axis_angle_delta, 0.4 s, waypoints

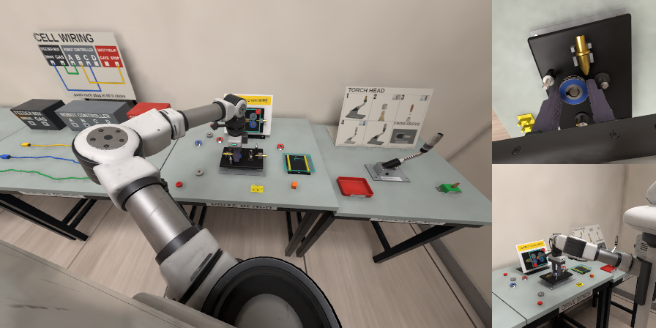R 726 210 69, 0 0 -100, 97 24 0, 34. Base. Camera 247 23 552, 66 20 -72, 29 -96 0

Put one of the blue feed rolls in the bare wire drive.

position: 0.0 0.0 -0.7; rotation: -0.31 0.95 -0.08 0.2; gripper: 4.8
